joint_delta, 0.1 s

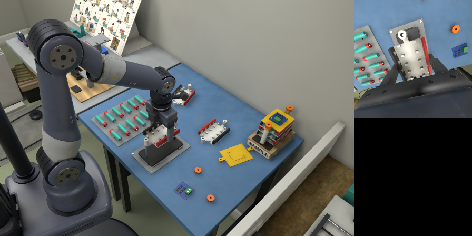R joints -5 16 105 0 58 -9, 405 32 105, 1 0 -100, 24 -97 0, 79. Torso joints 520. Base. Camera 72 -612 878, 38 61 -70, 87 -49 4

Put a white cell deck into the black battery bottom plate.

R499500503500496501490 B500500500
